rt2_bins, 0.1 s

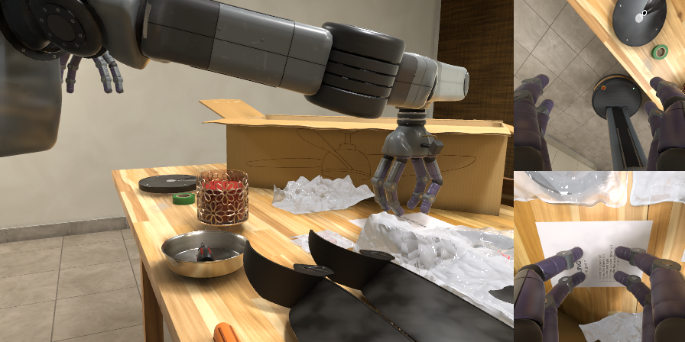R 593 -614 50, -1 0 -100, -67 74 0, 48, tips 22 -34 176, 22 33 176, -22 34 176, -22 -34 176. L 530 219 310, 0 0 -100, 0 -100 0, 151, tips 22 88 176, 22 -88 176, -22 -88 176, -22 88 176. Camera -379 -660 296, 91 38 -18, 39 -92 0

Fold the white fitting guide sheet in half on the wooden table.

0 130 128 125 128 128 128 174 128 128 128 128 128 128 128 128 128 128 128 128 128 128 128 128 128 128 0 128 128 128 128 128 128 128 128 128 128 128 128
